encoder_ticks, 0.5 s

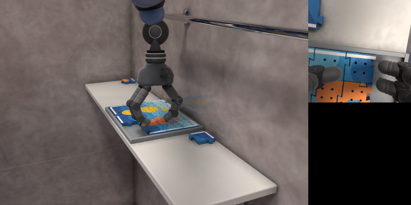R joints 114 37 -126 108 -72 11 -28, 727 -278 45, -4 -12 -99, -100 -6 5, 53, tips 0 -39 163, 15 37 164, -15 37 163. Torso joints 580. Base. Camera 393 -1073 403, 36 87 -33, 92 -38 0
3343,2471,615,3275,1228,2172,1730,53,0,-39,163,15,37,164,-15,37,163,580,0,0,2048

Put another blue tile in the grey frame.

3333,2451,663,3288,1250,2203,1899,53,0,-39,163,15,37,164,-15,37,163,579,0,0,2048
